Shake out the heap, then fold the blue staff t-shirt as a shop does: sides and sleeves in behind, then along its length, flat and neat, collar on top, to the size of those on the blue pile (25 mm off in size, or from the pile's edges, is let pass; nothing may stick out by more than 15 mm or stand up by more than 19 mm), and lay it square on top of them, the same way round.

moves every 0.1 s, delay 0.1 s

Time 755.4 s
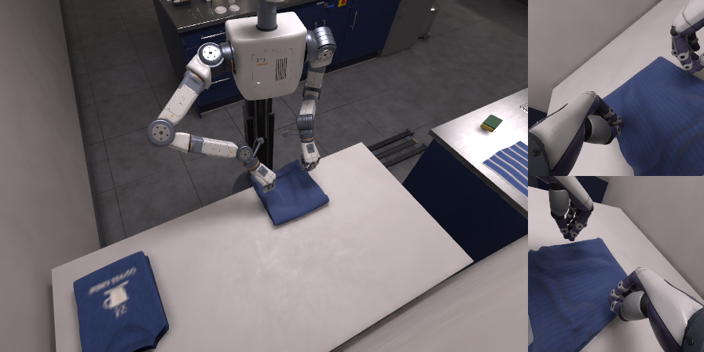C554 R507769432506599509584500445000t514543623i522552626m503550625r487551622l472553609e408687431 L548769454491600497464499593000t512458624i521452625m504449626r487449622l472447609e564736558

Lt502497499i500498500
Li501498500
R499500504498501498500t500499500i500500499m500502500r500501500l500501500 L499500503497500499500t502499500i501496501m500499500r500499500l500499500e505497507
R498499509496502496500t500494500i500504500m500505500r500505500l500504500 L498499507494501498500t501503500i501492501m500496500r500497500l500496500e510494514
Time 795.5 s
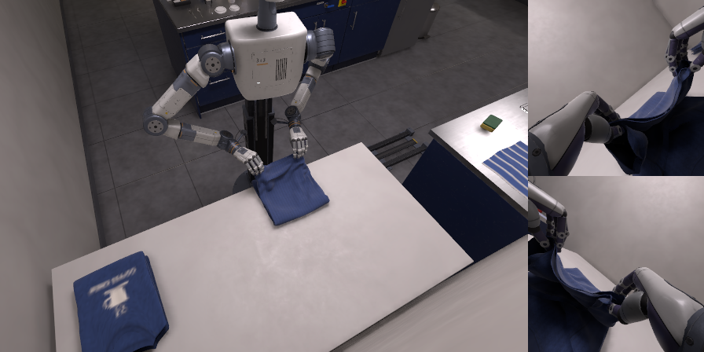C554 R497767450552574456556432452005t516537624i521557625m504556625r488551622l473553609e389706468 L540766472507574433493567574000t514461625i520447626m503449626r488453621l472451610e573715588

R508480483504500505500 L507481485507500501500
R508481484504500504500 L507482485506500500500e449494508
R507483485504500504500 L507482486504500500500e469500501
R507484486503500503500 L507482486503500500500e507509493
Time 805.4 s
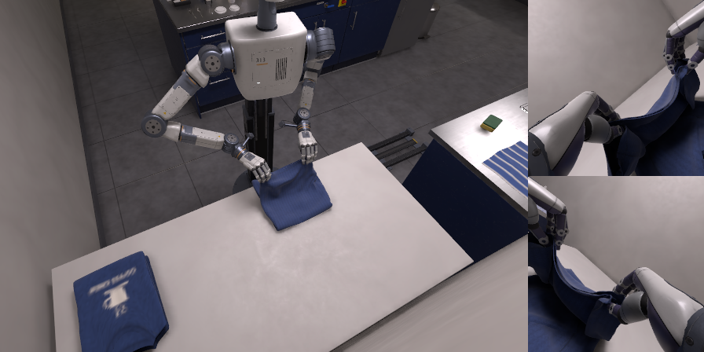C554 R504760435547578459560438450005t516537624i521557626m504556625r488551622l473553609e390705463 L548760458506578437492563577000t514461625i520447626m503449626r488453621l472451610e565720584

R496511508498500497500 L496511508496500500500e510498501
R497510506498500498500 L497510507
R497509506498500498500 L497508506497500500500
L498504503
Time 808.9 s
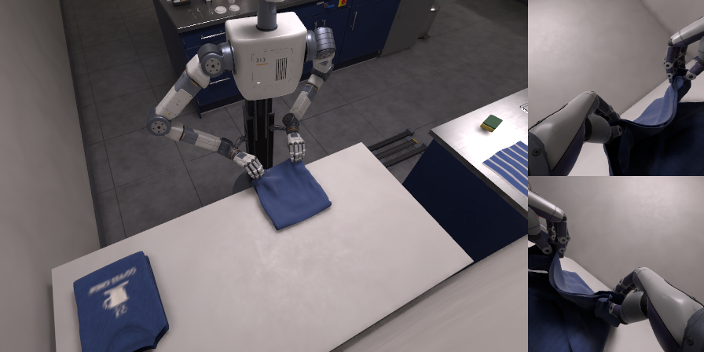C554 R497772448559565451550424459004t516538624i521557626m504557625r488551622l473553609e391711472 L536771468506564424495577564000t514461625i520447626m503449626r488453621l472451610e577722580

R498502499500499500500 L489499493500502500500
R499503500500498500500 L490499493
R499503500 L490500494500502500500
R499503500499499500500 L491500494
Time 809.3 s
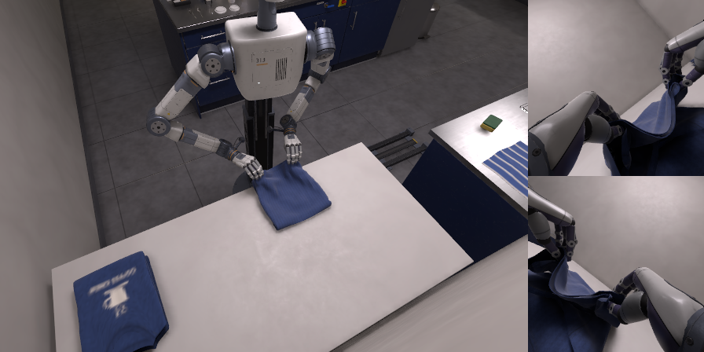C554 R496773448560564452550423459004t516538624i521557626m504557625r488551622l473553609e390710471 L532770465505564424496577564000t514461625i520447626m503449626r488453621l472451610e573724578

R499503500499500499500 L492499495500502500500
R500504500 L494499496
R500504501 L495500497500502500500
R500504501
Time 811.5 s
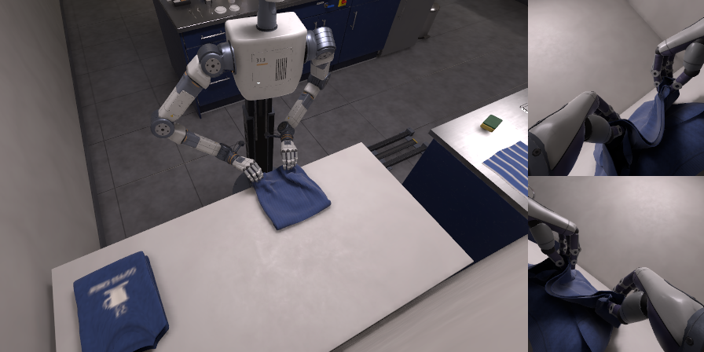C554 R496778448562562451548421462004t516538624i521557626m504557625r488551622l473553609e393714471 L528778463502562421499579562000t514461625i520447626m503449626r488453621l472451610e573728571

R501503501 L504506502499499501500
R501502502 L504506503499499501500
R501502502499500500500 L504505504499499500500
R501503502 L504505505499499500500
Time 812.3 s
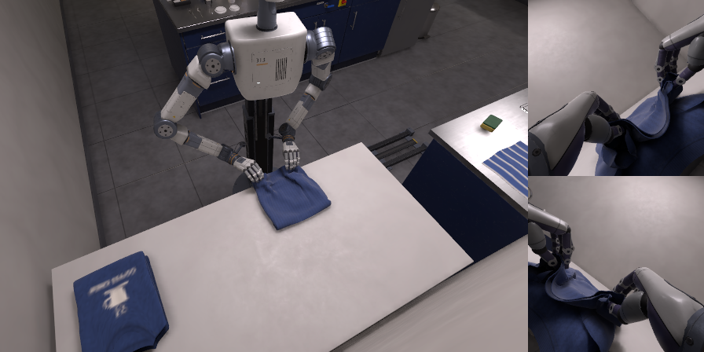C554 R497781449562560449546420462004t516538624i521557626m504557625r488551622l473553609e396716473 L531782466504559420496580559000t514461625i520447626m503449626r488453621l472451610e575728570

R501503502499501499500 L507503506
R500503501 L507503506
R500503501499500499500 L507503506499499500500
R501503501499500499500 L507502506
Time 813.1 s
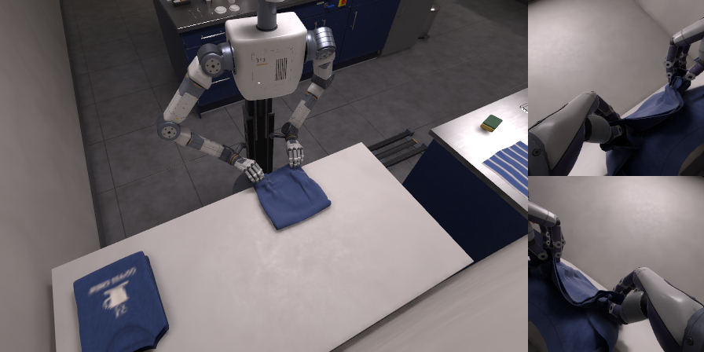C554 R497783451563557447544418463004t516538624i521557626m504557625r488551622l473553609e398719473 L537784471506557418495582557000t514461625i520447626m503449626r488453621l472451610e578727571

R500503501 L505501505
R500503501 L505501504
R500502501 L504501504
R500502502 L504500503
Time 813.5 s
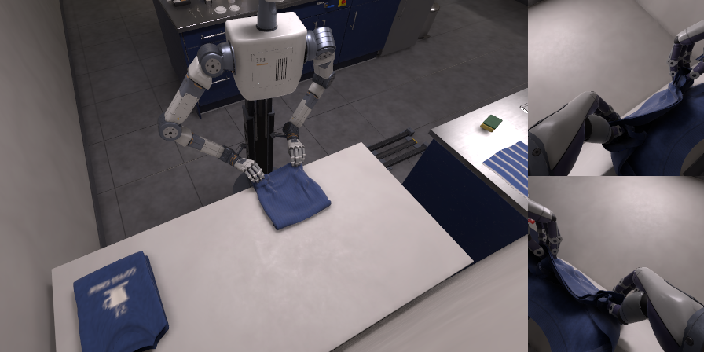C554 R497784451563556447543417464004t516538624i521557626m504557625r488551622l473553609e399720473 L539784473508556418495583556000t514461625i520447626m503449626r488453621l472451610e579726572

L502500502
L501500501
hold
hold
hold
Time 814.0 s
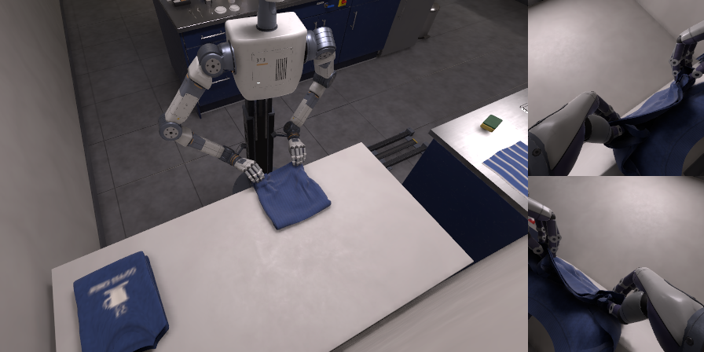C554 R497785452563556447543417463004t516538624i521557626m504557625r488551622l473553609e399720474 L540785474508556418495583556000t514461625i520447626m503449626r488453621l472451610e580726572

R501496498 L500495499501499501500e497498505
R502491497501500501500 L500490497502500501500e498495508
R502487497502500502500 L499487496503500500500e500494509
R502486497502500503500 L500487495504500500500
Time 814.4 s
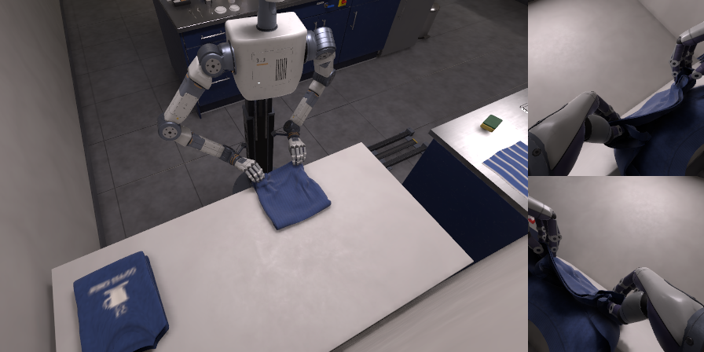C554 R498783451563557447543418463004t516538624i521557626m504557625r488551622l473553609e399719473 L540783473507557418494582557000t514461625i520447626m503449626r488453621l472451610e580725574

R503485496502500503500 L500486495504500500500
R504483495503500503500 L500484494504500501500
R504483495503500503500 L500483493504500501500
R504483495503500503500 L500482493504500501500
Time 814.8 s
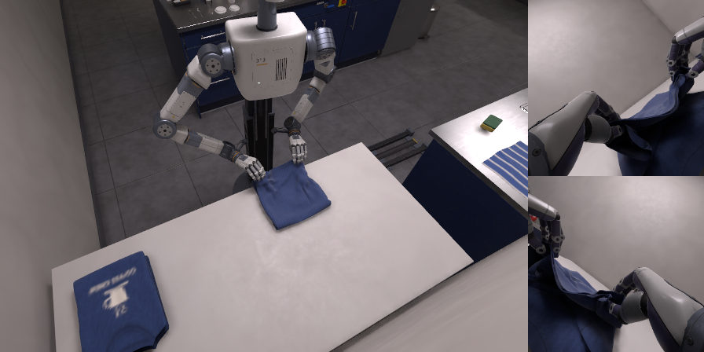C554 R499776449560562449547422460004t516538624i521557626m504557625r488551622l473553609e395715472 L540776471507562422494578562000t514461625i520447626m503449626r488453621l472451610e580723577

R505482494503500503500 L501482492505500500500
R506482493503500503500 L501482491505500500500
R506482491503500504500 L501482489505500500500
R506481490503499504500 L501482488505501500500e484495511
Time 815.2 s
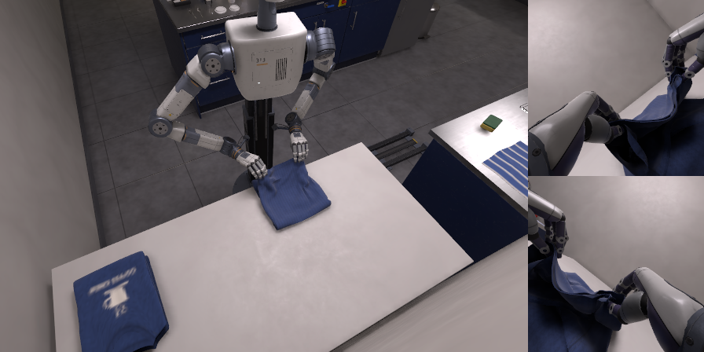C554 R501769447557567452551426456004t516538624i521557626m504557625r488551622l473553609e392712471 L540769468507568427493574567000t514461625i520447626m503449626r488453621l472451610e579720581

R507481490504499504500 L502481487506501500500e479495511
R508481490504499504500 L502481487506501501500e473496511
R510480489504499505500 L502481486506501501500e465497510
R510480488504498505500 L503481485506501500500e461499507
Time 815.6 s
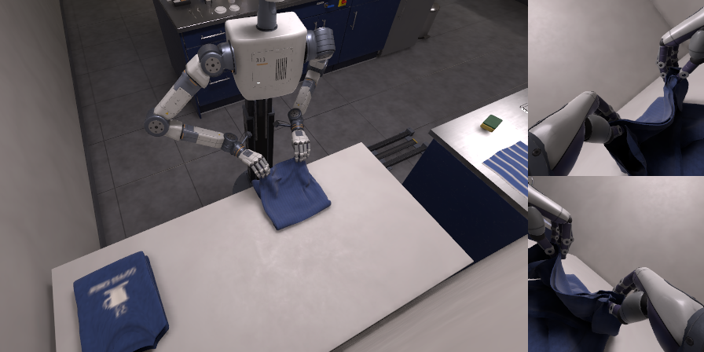C554 R504762443553573456556432453004t516538624i521557626m504557625r488551622l473553609e390708468 L541762463505574433494568573000t514461625i520447626m503449626r488453621l472451610e571718585

R510481488503498504500 L504481484505501500500e473502500
R510483488503499504500 L504481484504501500500e500508491
R511483487504499504500 L504481483505501500500e528514481
R512482486504499505500 L504482482506502500500
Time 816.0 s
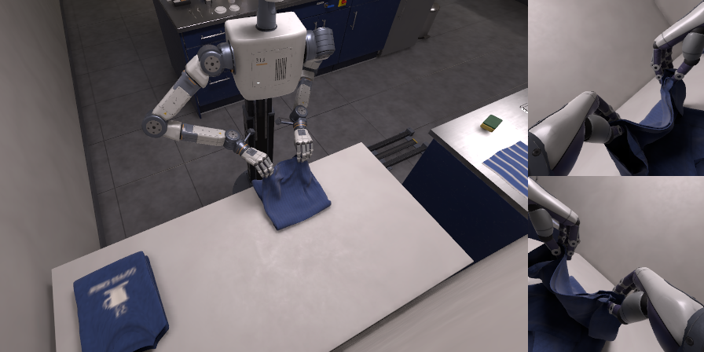C554 R508755438549578461561438451004t516537624i521557626m504557625r488551622l473553609e390706464 L543755456504578438494563578000t514461625i520447626m503449626r488453621l472451610e561719585

R513481486504499505500 L504483482507502501500
R512482486504499505500 L504483482506502501500
R512482485503498504500 L503482481506502500500
R512482485503498504500 L502483481505501500500
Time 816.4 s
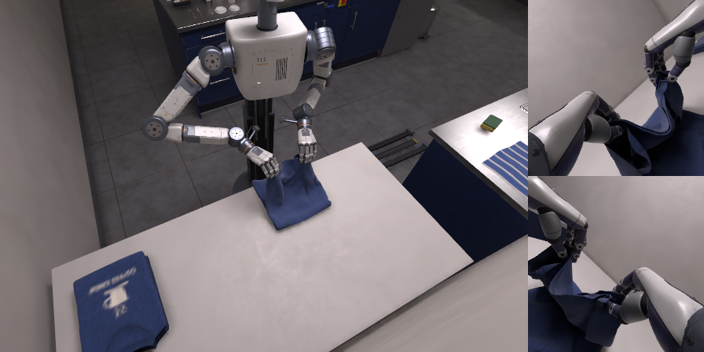C554 R513748433544583466566445449004t516537624i521557626m504556625r488551622l473553609e393704457 L545748449502583444496556583000t514461625i520447626m503449626r488453621l472451610e577726573

R513482485503499504500 L503483480505501500500
R513483485503499504500 L504483480505501500500
R513484485503498503500 L504483480505502500500
R513484485503498503500e514486475 L504484480505502500500
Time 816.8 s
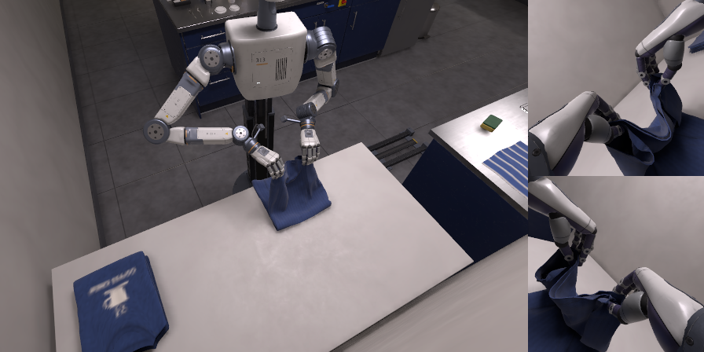C554 R518741427540587470570450449005t516537624i521557626m504556625r488551622l473553609e398701447 L546741442501587450497550587000t514461625i520447626m503449626r488453621l472451610e584732559

R513484484503499503500 L505485480504502500500
R513485483503499504500 L505485480504501500500
R512487483503499504500 L506486480504501500500
R511488483502499504500 L507488480505501500500
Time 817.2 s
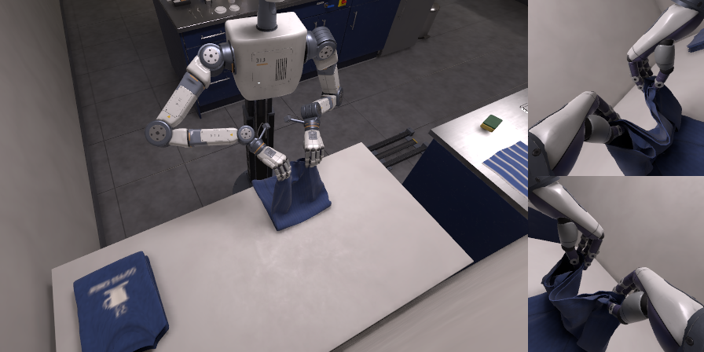C554 R523735421536590475573456448005t516537624i521557626m504556625r488551622l473553609e404695438 L548735434500590456499544590000t514461625i520447626m503449626r488453621l472451610e588735544

R510489483502499503500 L508489481504501500500
R510490483502499502500 L507490482503501500500
R510491483502500502500 L508491482503500500500
R509491483502500502500 L508492483503500500500e506497473
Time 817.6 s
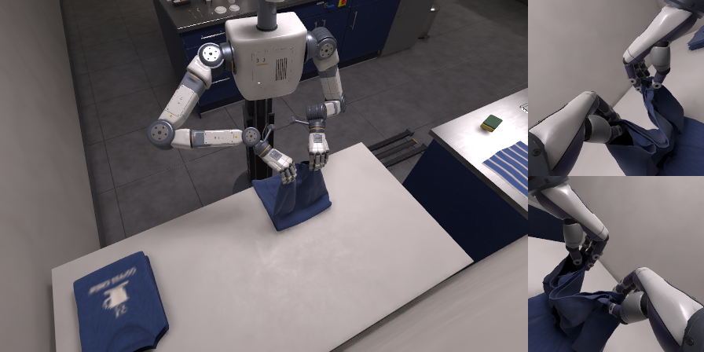C554 R527731414533592478576460448005t516537624i521557626m504556625r488551622l473553609e409690431 L551731426499592461501539592000t514461625i520447626m503449626r488453621l472451610e591736531

R509492483501500503500 L508492483503500500500e507496474
R509493484501500503500 L508493483503500500500
R508494485501500502500 L508494484503500500500
R507494486501500501500e509488491 L507494485502500500500
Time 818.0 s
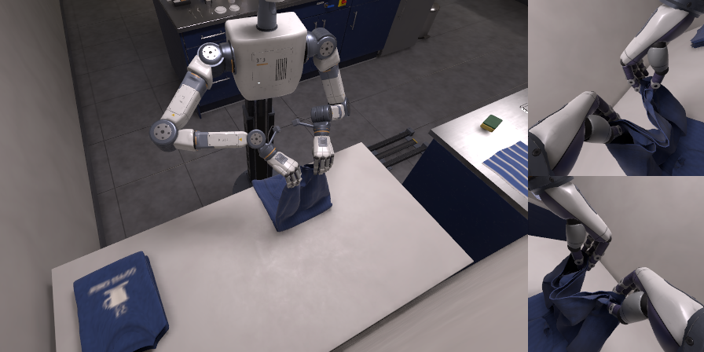C554 R531728408529593480577464447005t516537624i521557626m504556625r488551622l473553609e414686427 L554728420499594465500535594000t514461625i520447626m503449626r488453621l472451610e593735521

R507495486501500502500e510489491 L506495486502500500500
R507496487501500502500e510491492 L506495487502500500500
R506496488502500502500 L506496488502500500500
R506496488 L506496488
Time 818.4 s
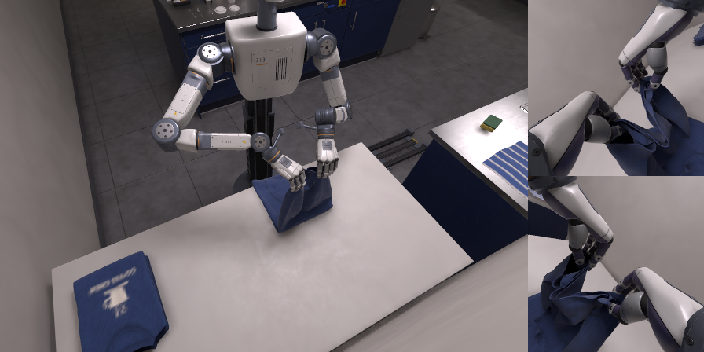C554 R534726403527594481578467447004t516537624i521557626m504556625r488551622l473553609e418682423 L557727415499595467501533595000t514461625i520447626m503449626r488453621l472451610e594733513

R504497492 L504498492501500500500
L501499496
hold
hold
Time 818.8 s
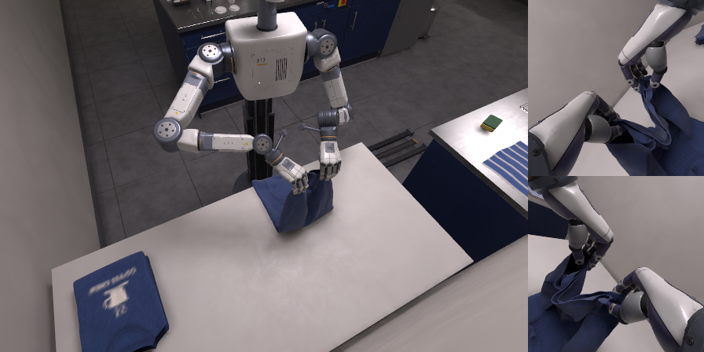C554 R535725400526595482578468446004t516537624i521557626m504556625r488551622l473553609e420680422 L558726411499595469501531595000t514461625i520447626m503449626r488453621l472451610e595732510

R500500500 L500500501
hold
hold
hold
hold
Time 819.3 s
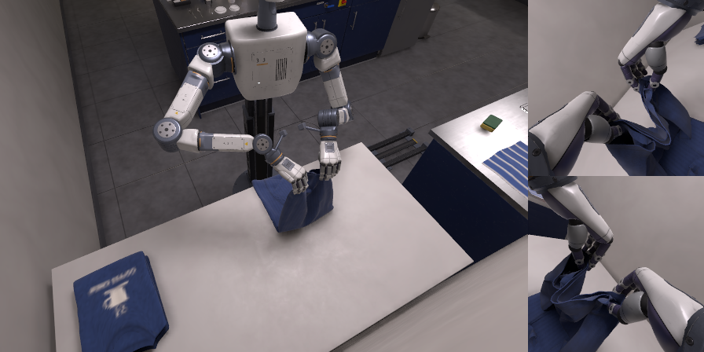C554 R535725400526595482578468446004t516537624i521557626m504556625r488551622l473553609e420680422 L558726412499595469501531595000t514461625i520447626m503449626r488453621l472451610e595732510

L500500500
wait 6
R498501504 L498501504
R496503508 L496503508499500500500
R495504511499500499500 L494504511
R494504512 L493504512499500500500
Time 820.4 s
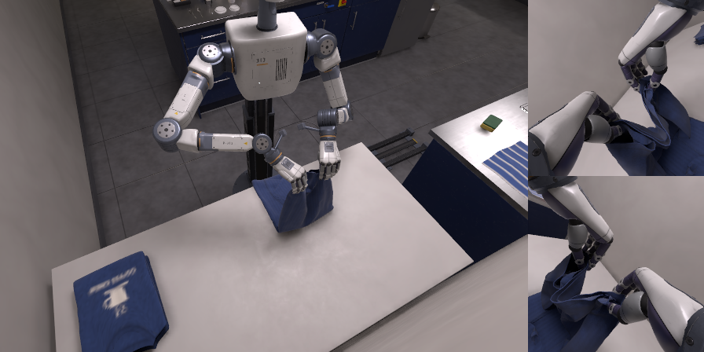C554 R535726401526595482578468446004t516537624i521557626m504556625r488551622l473553609e419681422 L558726413499595468500532595000t514461625i520447626m503449626r488453621l472451610e594733511

R494506513 L493505512498500499500
R493507513499501499500 L493506513
R493508514 L493507514498500500500
R493507514499500498500 L492507515
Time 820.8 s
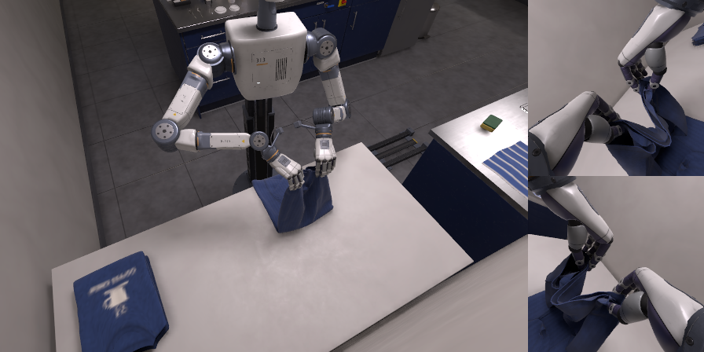C554 R532728406528594481577466446004t516537624i521557626m504556625r488551622l473553609e416684425 L555728418500594466501534594000t514461625i520447626m503449626r488453621l472451610e593734517

R493508515 L492508516498500500500
R492509516499500499500e491508508 L492508515
R492510516499500498500e492508509 L492510515498500500500
R492511516498500498500 L491511516497500500500
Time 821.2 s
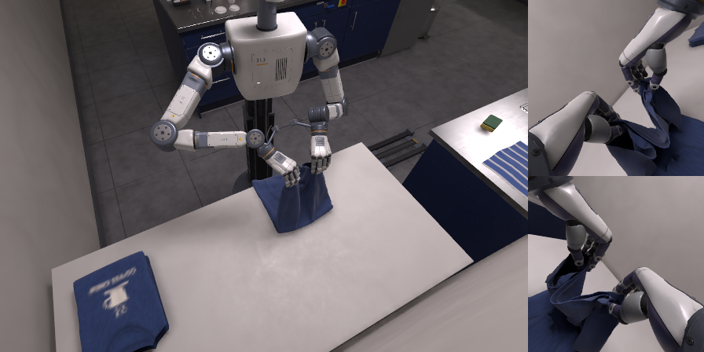C554 R529731412530593479577464447004t516537624i521557626m504556625r488551622l473553609e413688428 L552731424500593464501536593000t514461625i520447626m503449626r488453621l472451610e591736525

R492512516498500498500 L491512517496500500500
R491513517498500497500 L491512517496500500500
R491514516498500497500 L492514516497500500500
R491515516498500497500 L492515516497500500500
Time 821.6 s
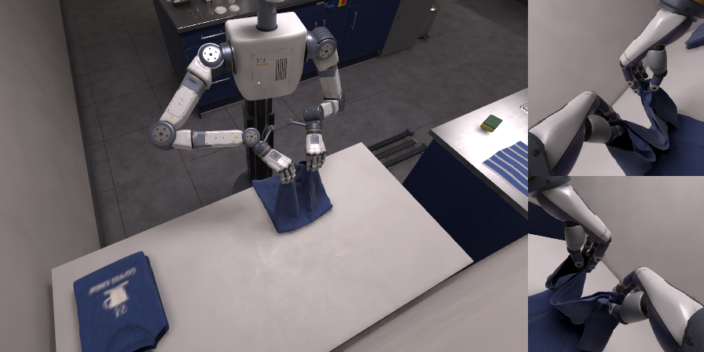C554 R526736418533592477575460448004t516537624i521557626m504556625r488551622l473553609e409693433 L548736430500591459501541591000t514461625i520447626m503449626r488453621l472451610e589736535

R491515516498500497500 L492516516496500500500
R491517516498500497500 L491517517496500500500
R491517517498500497500 L491518517496500500500
R491517517498500496500 L492517516496500500500e493494529
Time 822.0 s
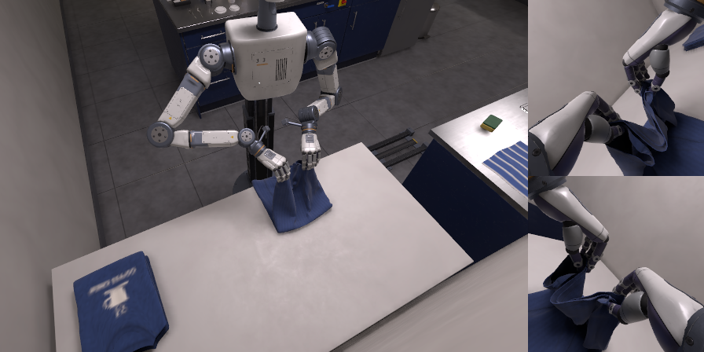C554 R522742424537589474573455449004t516537624i521557626m504556625r488551622l473553609e404699441 L544742436500589455501545589000t514461625i520447626m503449626r488453621l472451610e586735548

R491517516497500496500 L492517516495500500500e492492529
R492518515497500496500 L492517516495500500500
R492518516497500496500e491511521 L492517516495500500500
R491517516496500495500e491510522 L493517516494500500500
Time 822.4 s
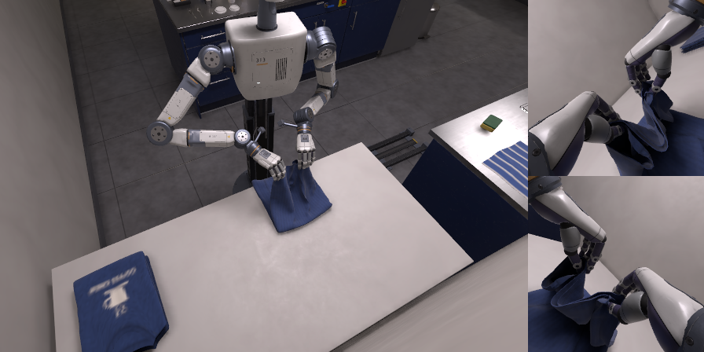C554 R519749431541586471571450451004t516537624i521557626m504556625r488551622l473553609e399704450 L541749442500586449501551586000t514461625i520447626m503449626r488453621l472451610e582732559

R491517516496500495500 L493517516493500500500
R492517515496500495500 L492517516494500501500
R492517515497500495500 L492517516494500501500
R493516514497500495500 L493516515494499500500e456486529
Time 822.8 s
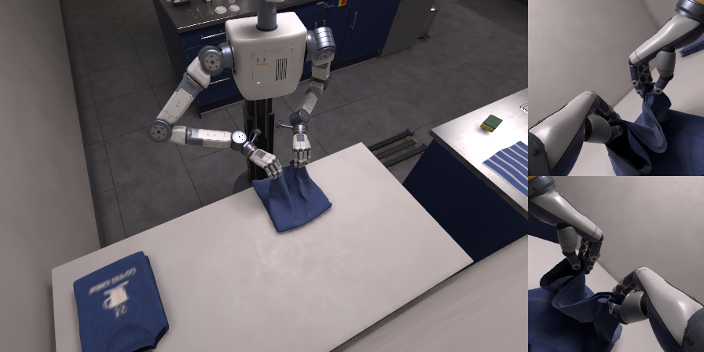C554 R515755437547582467567442453004t516537624i521557626m504556625r488551622l473553609e396708459 L538755449500582442501558582000t514461625i520447626m503449626r488453621l472451610e573728572

R494515513497500496500 L494515513495499500500e454486524
R494514512497500496500 L495515512496500500500e470489515
R494513510497500496500 L495515511496501500500e500495506
R495514510497500496500 L495515511495500500500e528501497
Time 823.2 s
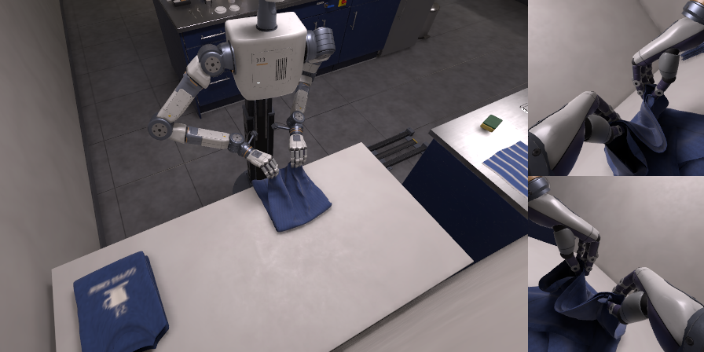C554 R513761442552577464563436456004t516537624i521557626m504556625r488551622l473553609e394712466 L535761454500577436500564577000t514461625i520447626m503449626r488453621l472451610e557723581

R496515511497500496500 L495514510494500500500e540505491
R495516511497500496500 L496514510494500500500e537505488
R495515511497500496500 L495514510494500500500e529504488
R494514510497500496500 L495514510495500500500e521503489
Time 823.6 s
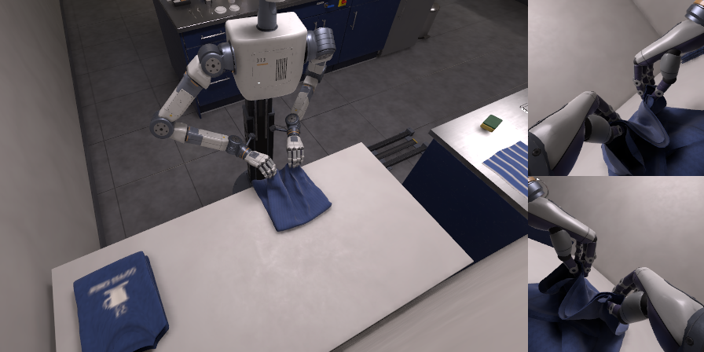C554 R511767446556573461560431459004t516538624i521557626m504556625r488551622l473553609e394714470 L533767458500572431501569572000t514461625i520447626m503449626r488453621l472451610e570724579

R495513509497500496500 L495513509495500500500e515503491
R496512508497500496500 L496513508496500501500e510504492
R497512507498500497500 L497512507496500501500e507504493
R497511506498500497500 L497511507497500500500
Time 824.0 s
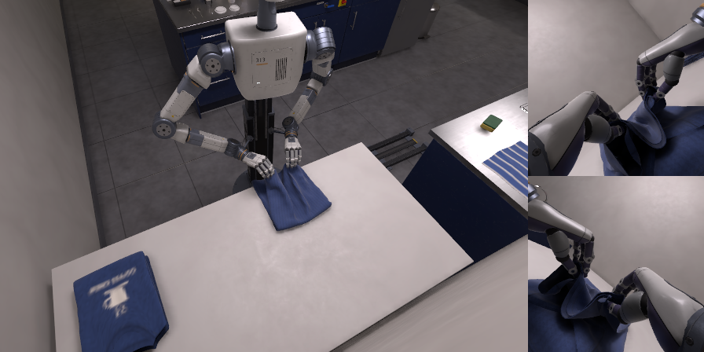C554 R509772450561567458555426462004t516538624i521557626m504557625r488551622l473553609e395716472 L531772461500567426500574567000t514461625i520447626m503449626r488453621l472451610e577725575

R497508505 L498508505497500500500
R498504503 L499504502
hold
hold
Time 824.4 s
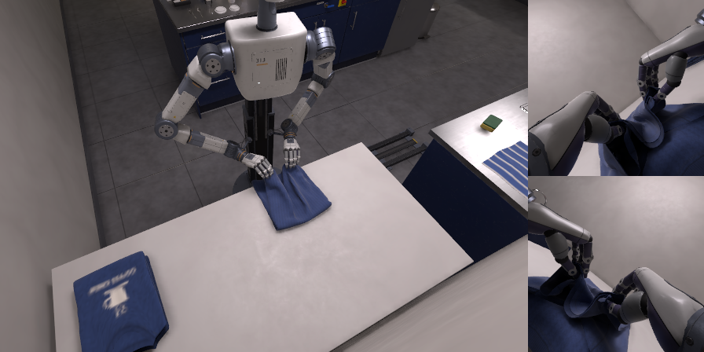C554 R508775452562565457553424463004t516538624i521557626m504557625r488551622l473553609e396717473 L530776463500564423500577564000t514461625i520447626m503449626r488453621l472451610e578726573

hold
R500501500499500499500 L500502501
R499503500 L500504502
R499505500499500499500 L500505502499500500500
R498505500 L501505501
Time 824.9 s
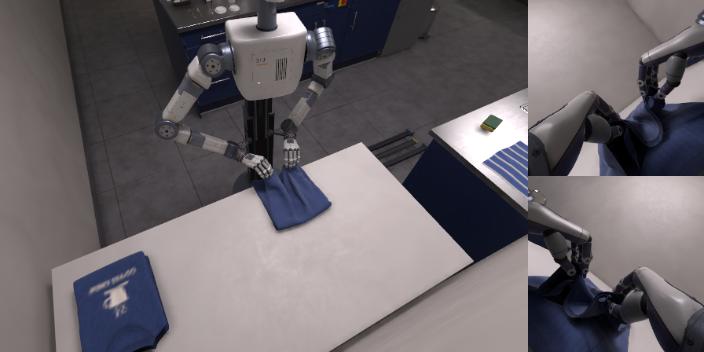C554 R507776452563564456553423464004t516538624i521557626m504557625r488551622l473553609e397717473 L530777464500564423500577564000t514461625i520447626m503449626r488453621l472451610e578727572

R498505500500500499500 L501506501498500500500
R498506501499500498500 L502506502
R498506501 L502506504
R497506501499501499500 L502506504499499500500
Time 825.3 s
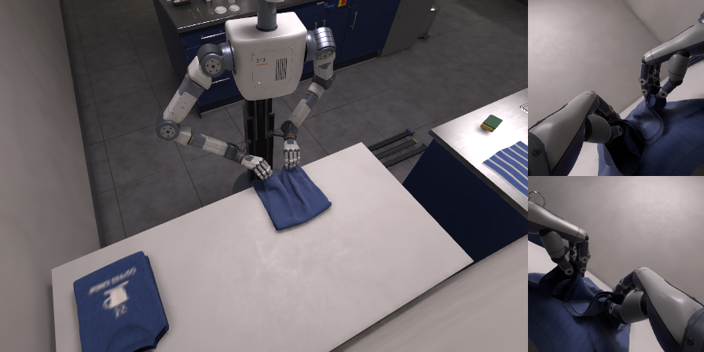C554 R507778452564562455551422464004t516538624i521557626m504557625r488551622l473553609e398718473 L531779464500563422500578563000t514461625i520447626m503449626r488453621l472451610e579727571

R496506500499501499500 L502506504498499500500
R496506500499501498500 L503505504498498500500
R495505499499502498500 L504504504498498500500
R495504500499502499500 L505504505498498500500
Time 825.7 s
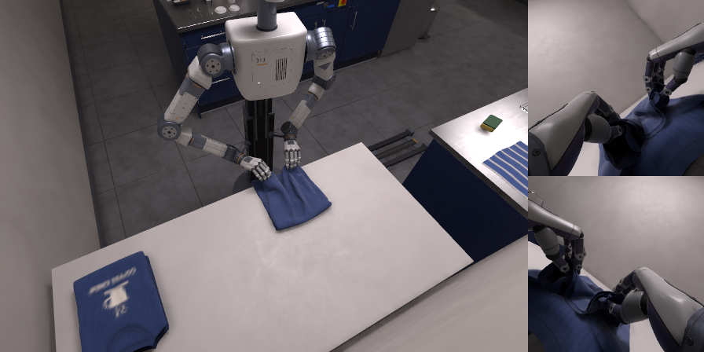C554 R505781452565560454549420465004t516538624i521558626m504557625r488551622l473553609e399719473 L532781466502561421499579561000t514461625i520447626m503449626r488453621l472451610e579728570

R494504500499502499500 L505504505
R494504500499502499500 L506504506499498500500
R493504500499502498500 L506504506498498500500
R493504500499502498500 L506504507498498500500
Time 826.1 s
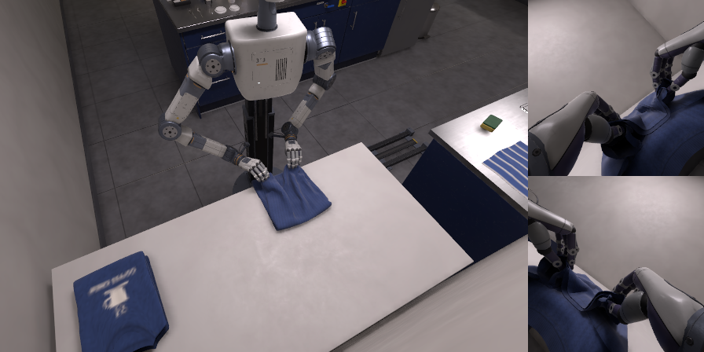C554 R503782451564559451547419464004t516538624i521558626m504557625r488551622l473553609e399720474 L534782468504559419497581559000t514461625i520447626m503449626r488453621l472451610e580727570

R493504500499502499500 L505503506
R494503500 L505502505499498499500
R494503500499501499500 L505502505
R494503500499501499500 L505503506499498500500
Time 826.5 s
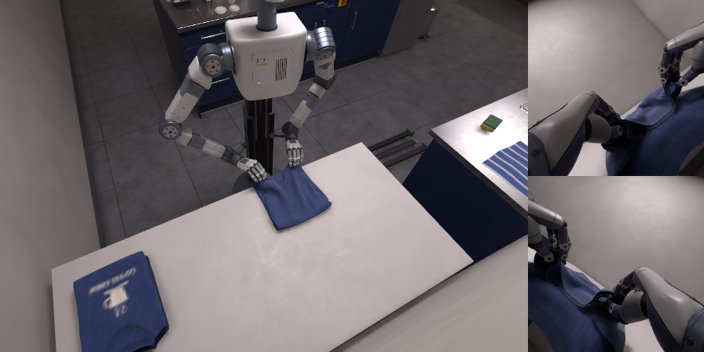C554 R500783451564557449545418464004t516538624i521558626m504557625r488551622l473553609e399720475 L536784471506557418497582557000t514461625i520447626m503449626r488453621l472451610e580727570

R494502501499502499500 L504503506
R494502501 L504502506
R495502501 L504501505500499500500
R495502501500501500500 L503501505
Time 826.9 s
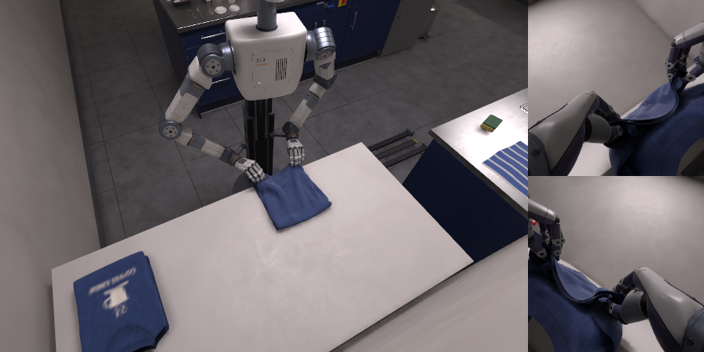C554 R498784452564556447543417464004t516538624i521558626m504557625r488551622l473553609e399720476 L538784473507557418496582557000t514461625i520447626m503449626r488453621l472451610e581727571

R496501501 L503501504499499500500
R496501500 L503501503
R498500500
L500500501
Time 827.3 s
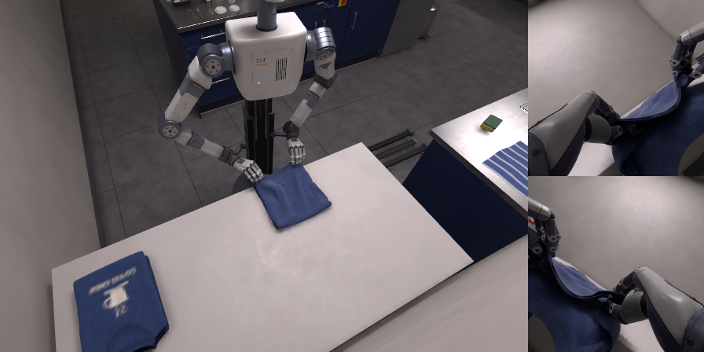C554 R496785452563556447543417464004t516538624i521558626m504557625r488551622l473553609e398720477 L539785474508556418495583556000t514461625i520447626m503449626r488453621l472451610e581726571

hold
hold
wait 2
R499501501 L500501501
R498502502 L500502502
